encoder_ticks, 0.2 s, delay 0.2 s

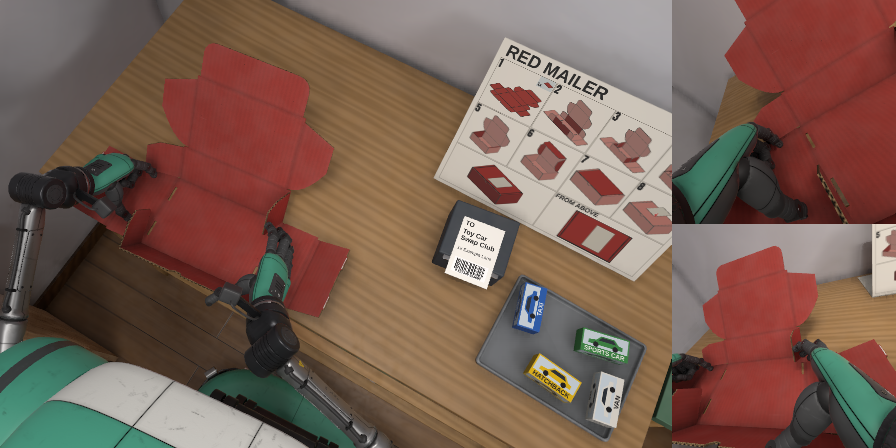R joints 27 14 -66 120 -7 -67 105, 360 175 69, 5 78 -63, 98 -16 -11, 96, tips 15 -36 106, 21 130 108, 4 130 108, -12 131 105, -31 125 83. L joints -10 29 33 114 51 -75 -8, 406 427 16, 0 -16 -99, -100 -4 0, 57, tips 15 2 125, 15 -96 125, 6 -44 74, -10 -40 66, -21 -39 60. Torso joints 226. Base. Camera 200 -77 960, 31 13 -94, 43 -90 2
2350,2207,1291,3411,1968,1291,3245,96,15,-36,106,21,130,108,4,130,108,-12,131,105,-31,125,83,1939,2374,2421,3348,2627,1196,1953,57,15,2,125,15,-96,125,6,-44,74,-10,-40,66,-21,-39,60,226,0,0,2048

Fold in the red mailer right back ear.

2332,2217,1272,3406,1912,1322,3255,96,15,-36,106,22,129,108,4,131,108,-12,131,105,-30,124,84,1929,2353,2416,3331,2628,1226,1929,41,17,-1,125,15,-94,126,6,-44,74,-10,-40,66,-22,-39,59,225,0,0,2048
